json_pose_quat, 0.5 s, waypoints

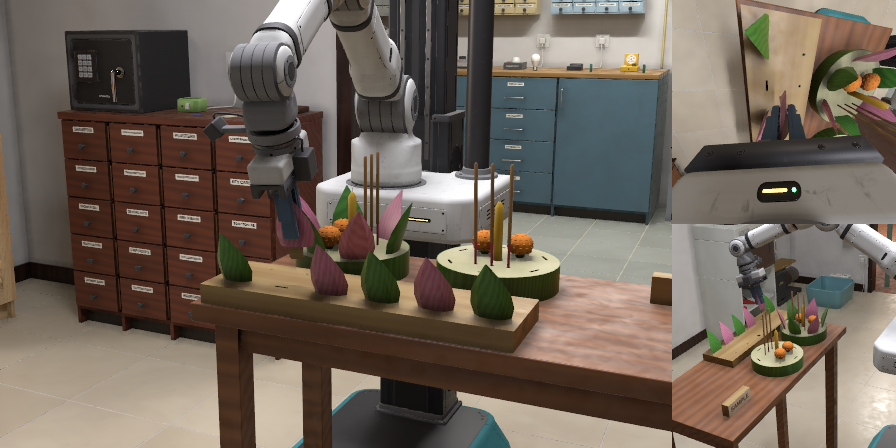R 663 116 115, -31 0 -95, -94 -15 31, 10. Base. Camera 1652 672 388, -87 -43 -23, -44 90 -1
{"arm": {"position": [0.663, 0.116, 0.115], "rotation": [0.103, 0.750, -0.642, -0.118], "gripper": 0.010}, "base": [0.000, 0.000, 0.000]}

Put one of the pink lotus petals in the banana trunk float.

{"arm": {"position": [0.606, 0.160, 0.167], "rotation": [0.034, 0.927, -0.366, -0.080], "gripper": 0.008}}
